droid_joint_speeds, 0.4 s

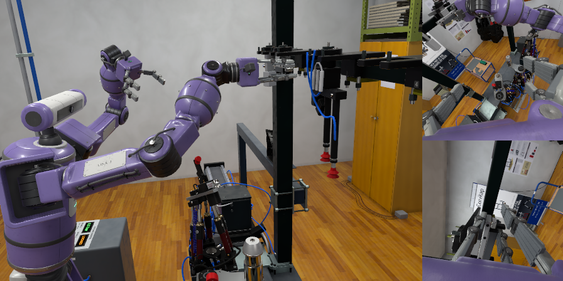R joints 106 37 -43 68 -162 63 140, 821 -39 1615, 100 -1 0, 0 -2 -100, 29. L joints 66 90 20 117 -63 92 12, 359 220 1554, 64 -54 -54, -72 -68 -17, 128. Torso joints 537. Camera 448 -1118 1718, 9 95 -29, 99 -12 -6

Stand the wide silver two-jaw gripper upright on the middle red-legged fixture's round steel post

[-0.06, 0.12, 0.06, 0.43, 0.01, 0.31, 0.05, 1.00, 0.00, 0.00, 0.01, 0.00, 0.00, 0.00, 0.00, 0.00, 0.000]
